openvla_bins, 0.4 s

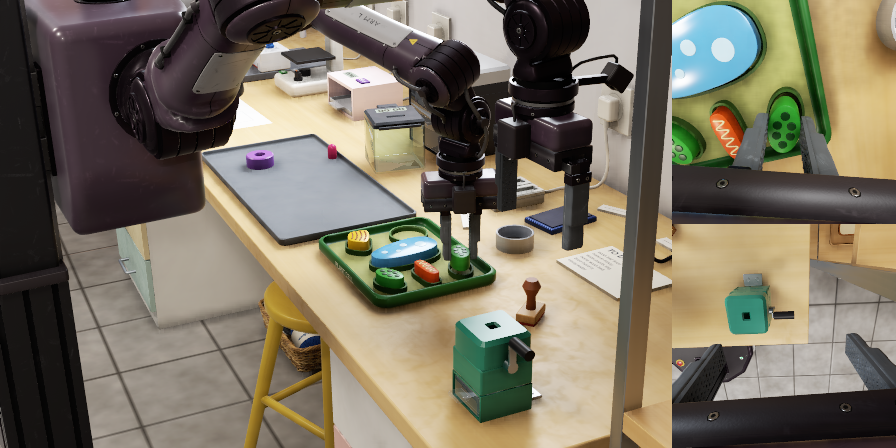R 216 -7 1139, 4 92 39, 42 34 -84, 110. L 185 39 1592, 4 92 39, 100 -5 2, 28. Base. Camera 713, -4 -92 -39

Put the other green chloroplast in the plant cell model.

128 128 128 128 128 128 255 129 131 129 129 130 128 41 128 128 128
